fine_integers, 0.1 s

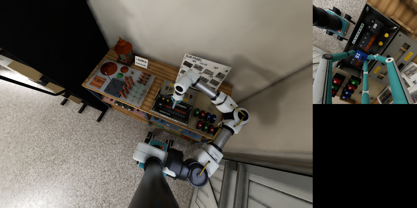R 453 -10 174, 0 -1 -100, 100 -4 0, 30, tips 0 -40 200, 8 8 201, -8 8 201. Base. Camera 91 14 988, 35 14 -93, 36 -93 0
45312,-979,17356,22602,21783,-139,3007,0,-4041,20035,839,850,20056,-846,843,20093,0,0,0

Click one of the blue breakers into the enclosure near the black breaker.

45997,3598,16182,22603,21804,-29,1515,0,-1436,19536,-307,-977,19369,221,-980,19466,-3,7,1
